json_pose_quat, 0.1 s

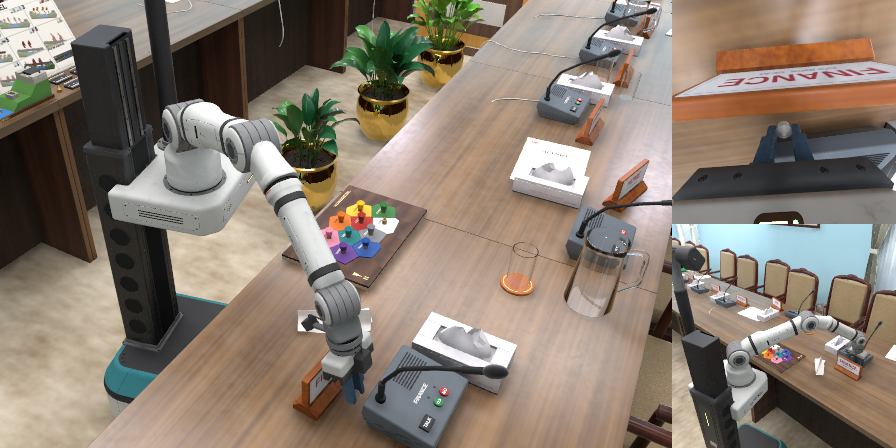R 625 -505 49, 20 -6 -98, 31 95 1, 21. Base. Camera 783 -1365 1105, -19 78 -59, 97 26 3
{"arm": {"position": [0.625, -0.505, 0.049], "rotation": [0.107, 0.155, 0.982, -0.014], "gripper": 0.021}, "base": [0.000, 0.000, 0.000]}

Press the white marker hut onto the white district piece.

{"arm": {"position": [0.625, -0.504, 0.099], "rotation": [0.106, 0.155, 0.982, -0.014], "gripper": 0.000}}
